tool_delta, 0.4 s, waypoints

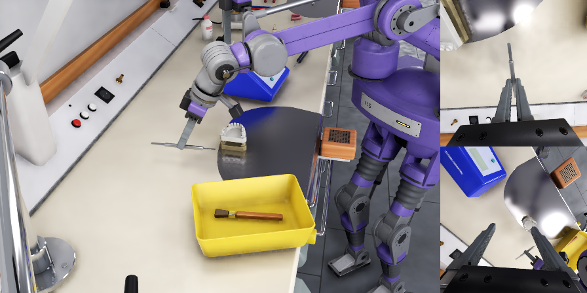R 28 441 1102, 0 100 0, 50 0 -87, 80. L -112 611 915, -41 91 9, -21 0 -98, 8. Camera 682, -2 56 82, 100 3 0

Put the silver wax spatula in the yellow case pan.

R500500500 L572599426497500494492
